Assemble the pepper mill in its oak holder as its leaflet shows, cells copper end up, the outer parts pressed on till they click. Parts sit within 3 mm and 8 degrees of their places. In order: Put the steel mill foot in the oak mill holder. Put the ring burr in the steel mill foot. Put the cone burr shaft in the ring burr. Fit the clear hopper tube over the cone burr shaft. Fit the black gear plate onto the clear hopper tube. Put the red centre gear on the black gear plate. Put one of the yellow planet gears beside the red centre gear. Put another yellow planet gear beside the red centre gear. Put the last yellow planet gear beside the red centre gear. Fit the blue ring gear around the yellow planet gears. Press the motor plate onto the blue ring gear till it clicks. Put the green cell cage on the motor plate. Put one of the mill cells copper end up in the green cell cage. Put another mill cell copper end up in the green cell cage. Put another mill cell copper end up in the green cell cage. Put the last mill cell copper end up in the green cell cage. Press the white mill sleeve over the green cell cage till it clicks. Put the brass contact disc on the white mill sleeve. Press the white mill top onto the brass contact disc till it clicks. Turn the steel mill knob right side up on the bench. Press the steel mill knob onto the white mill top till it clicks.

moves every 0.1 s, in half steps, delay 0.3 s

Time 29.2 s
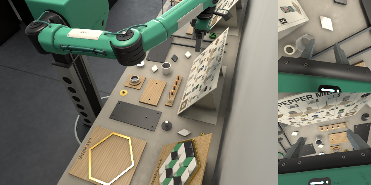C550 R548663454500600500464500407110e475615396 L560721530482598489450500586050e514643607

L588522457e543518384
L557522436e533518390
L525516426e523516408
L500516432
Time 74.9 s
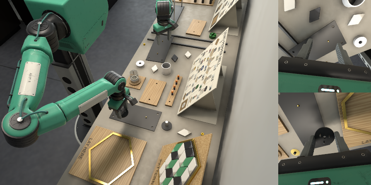C550 R456718405500600500455500411050e392640339 L511712523500600500412500452061e508646615

R514488609500480500500e624522548
R514488609500480500500e626518558
R512488610500482500500e622516568
R510490614501482502500
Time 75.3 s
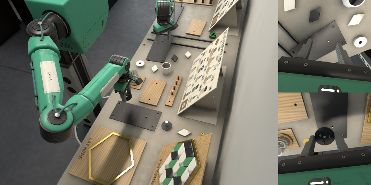C550 R460715428500600500468500405050e416645345 L511712523500600500412500452061e508646615

R511490613503480501500
R509492610502480499500
R509494598502482499500
R507500583500484500500
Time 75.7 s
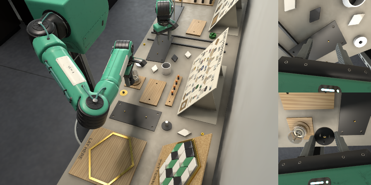C550 R463713451499600500481499402050e442649359 L511712523500600500412500452061e508646615

R505508558500490500500
R502514534
R498510513
R497504502
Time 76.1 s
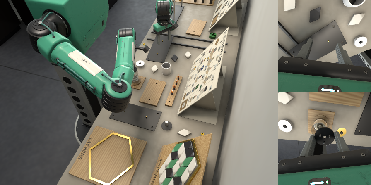C550 R465713469500600500492500400050e460653377 L511712523500600500412500452061e508646615

hold
hold
hold
hold
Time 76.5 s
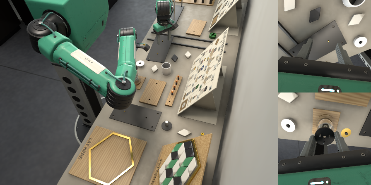C550 R466715474500600500494500400050e463655381 L511712523500600500412500452061e508646615

R498500497
R497500495
hold
hold
hold
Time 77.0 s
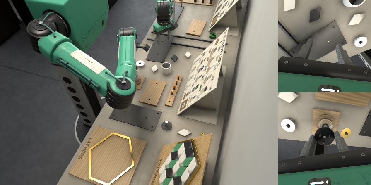C550 R466715474500600500494500400050e463655381 L511712523500600500412500452061e508646615

R496506498
R495512496
R497510495
hold
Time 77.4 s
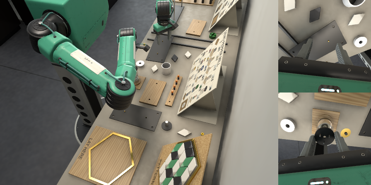C550 R466715473500600500494500400050e463655381 L511712523500600500412500452061e508646615

hold
hold
R496504500
R497510499
R497512499
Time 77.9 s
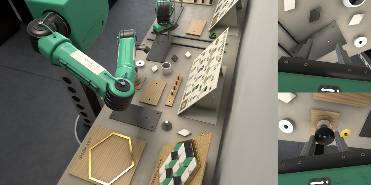C550 R465717473500600500494500400050e462656380 L511712523500600500412500452061e508646615

R498508501
hold
R497500499
hold
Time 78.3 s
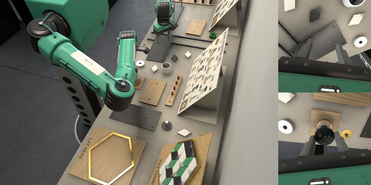C550 R465719473500600500494500400050e462657381 L511712523500600500412500452061e508646615

hold
R497504499
R499510498
R499508498
hold
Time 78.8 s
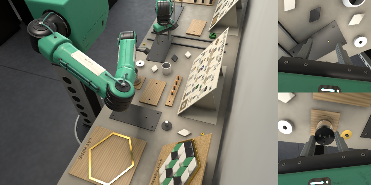C550 R465719473500600500494500400050e462657381 L511712523500600500412500452061e508646615

R496500498
hold
hold
hold
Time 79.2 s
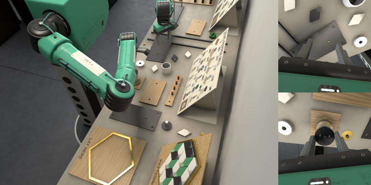C550 R466721473500600500494500400050e461658381 L511712523500600500412500452061e508646615

R497494499500500493500
R498488501500500486500
L497498499
hold
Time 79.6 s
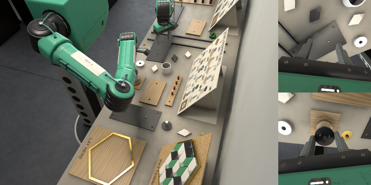C550 R465721473500600500494500400050e461658381 L511712523500600500412500452061e508646615

hold
R499504498
R498506497
R498506497
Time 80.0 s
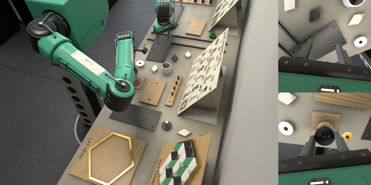C550 R466720473506600500494500400050e462658381 L511712523500600500412500452061e508646615

hold
hold
R497504499
R497508499
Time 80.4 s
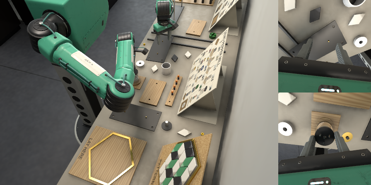C550 R466721473506600500494500400050e461658381 L511712523500600500412500452061e508646615

R497508499
hold
hold
hold
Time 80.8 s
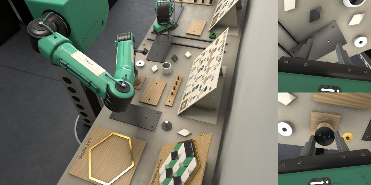C550 R466722473506600500494500400050e461659381 L511712523500600500412500452061e508646615

R496498498
R496496498
hold
R499494498
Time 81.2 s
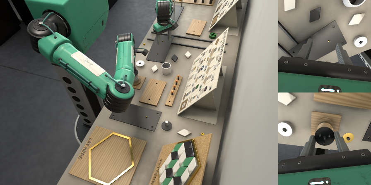C550 R466722473506600500494501400050e461659380 L511712523500600500412500452061e508646615

hold
hold
hold
R496500498
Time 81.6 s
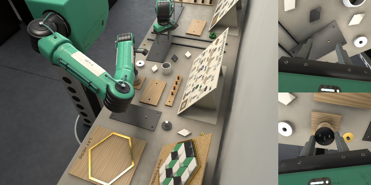C550 R466722473506600500494501400050e461659380 L511712523500600500412500452061e508646615

R496502498
hold
R499500498499500498514
R499498498499500498510
hold
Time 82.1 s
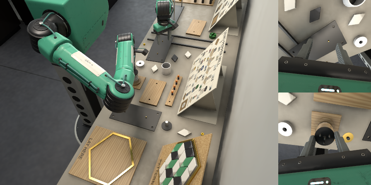C550 R466722473506600500494501400050e461659380 L511712523500600500412500452061e508646615

hold
hold
hold
R500476493
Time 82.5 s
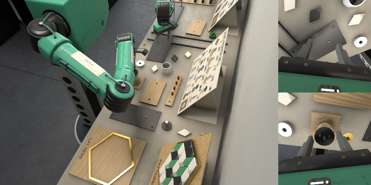C550 R466722473507600500494500400060e461659381 L511712523500600500412500452061e508646615

R504454483
R514452465500512500500
R523468450497524499500
R534488429496534498500
R540502416498538497472
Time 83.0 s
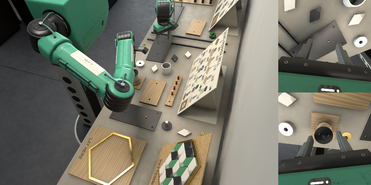C550 R467717471507600500494500400060e461656379 L511712523500600500412500452061e508646615

R543512407498540497500
R545514406496540498500
R546512408495540496500
R544510409497540495500
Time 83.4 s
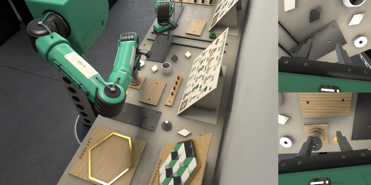C550 R473714458507600497472499404058e453651369 L511712523500600500412500452061e508646615

R546512408498540497500
R546514408496540498500
R546514410496540498500
R544510411495540496500
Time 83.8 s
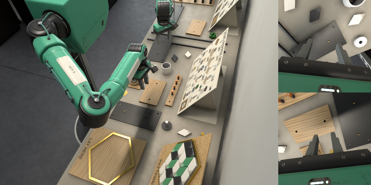C550 R483717439508599492446498416032e442650359 L511712523500600500412500452061e508646616

R544510409495540496500
R546510408497538495500
R546510408497540495500
R546510408495540496500
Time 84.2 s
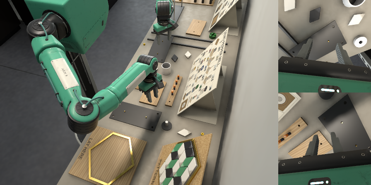C550 R493720420506599488424497435032e434649354 L511712523500600500412500452061e508646616

R548512411496540498500
R549512413498540497500
R546514415497540495500
R543518417495538496500
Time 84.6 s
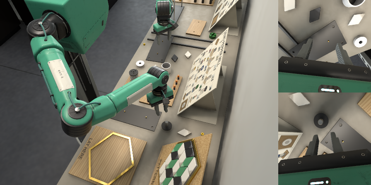C550 R503722400505599484409498460032e430649351 L511712523500600500412500452061e508646616

R536526426496536498500
R530532442496530498500
R520538460498518497500
R511538476
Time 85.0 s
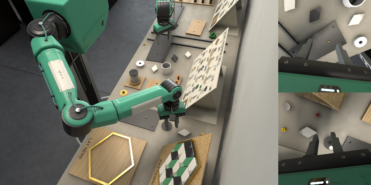C550 R513726382501598481401499487032e431650352 L511712523500600500412500452061e508646616

R503526489
hold
hold
hold
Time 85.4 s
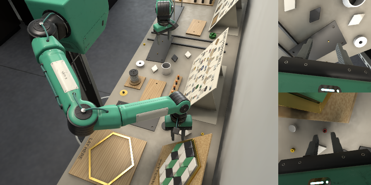C550 R518734373500598480400500502032e433654354 L511712523500600500412500452061e508646616

hold
hold
R498498501
R499498503
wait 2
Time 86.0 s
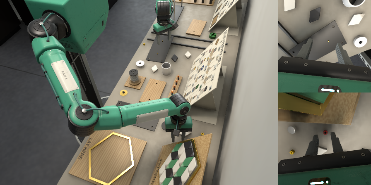C550 R518735372500598480400500502032e433654354 L511712523500600500412500452061e508646616

hold
R496512500
R494526501
R494532501
R497524502
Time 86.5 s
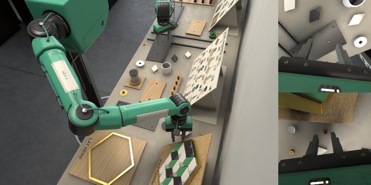C550 R518735373500598480400500502032e433654355 L511712523500600500412500452061e508646616

R497512502
hold
hold
R497498499500500500468
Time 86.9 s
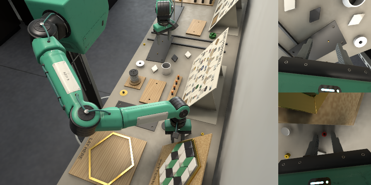C550 R518741373500598480400500502032e434657356 L511712523500600500412500452061e508646616

hold
hold
hold
hold
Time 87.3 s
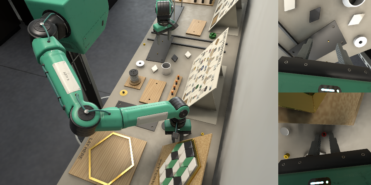C550 R517741373500598480400500501012e434657356 L511712523500600500412500452061e508646616

hold
R497474502
R495448508
R489430524500494500500
R477432543498486501500e494466487
R461444566498476501500
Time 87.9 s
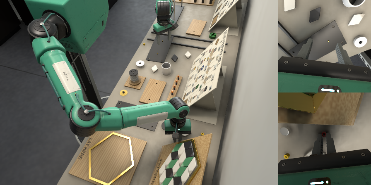C550 R517740373500598480400500501010e433656355 L511712523500600500412500452061e508646616

R448464587501468502500
R441480598501464502500
R441484602500464500500
R444486603500464500500
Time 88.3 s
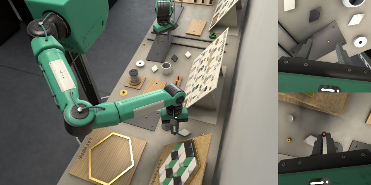C550 R513726381502598479400500492010e431650352 L511712523500600500412500452061e508646616

R446486602501464502500
R445484600501464502500
R445484600501466502500
R443486601500466500500
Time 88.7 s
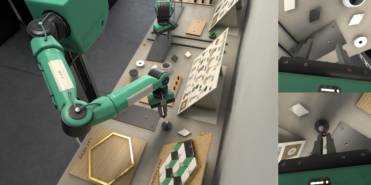C550 R502723402508598480406501466010e430649352 L511712523500600500412500452061e508646616

R441486602500464500500
R441486602500464500500
R442486604501464502500e557504542
R444484603501464502500e561506549
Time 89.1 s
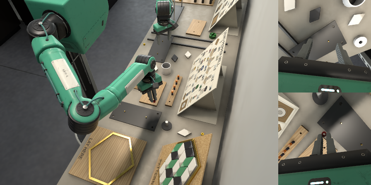C550 R491720423512598482417500444010e436651355 L511712523500600500412500452061e508646615

R443482601501464502500
R442484600500466500500
R444484599500466500500
R449488593500466500500
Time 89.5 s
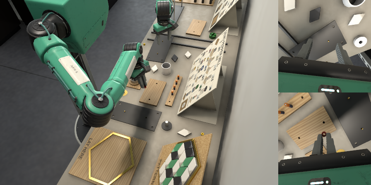C550 R479717445516598486435500424010e447652363 L511712523500600500412500452061e508646615

R458496580501468502500
R471506556501480502500
R481514530502492499500
R489512512
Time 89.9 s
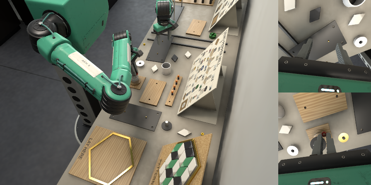C550 R469714463519598490453500412010e460656378 L511712523500600500412500452061e508646615

hold
hold
hold
R497508499
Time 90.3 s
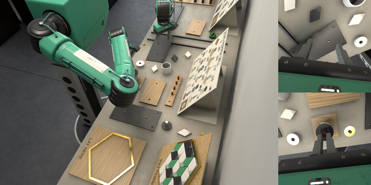C550 R464716474520598492464500407010e465659386 L511712523500600500412500452061e508646615

R497514499
R496512498
hold
hold
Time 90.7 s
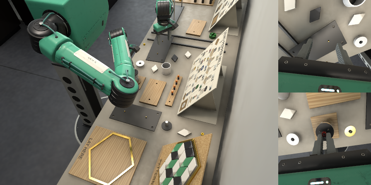C550 R464717474520598493464500407010e465659386 L511712523500600500412500452061e508646615

hold
hold
hold
R496500498
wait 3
R497506499
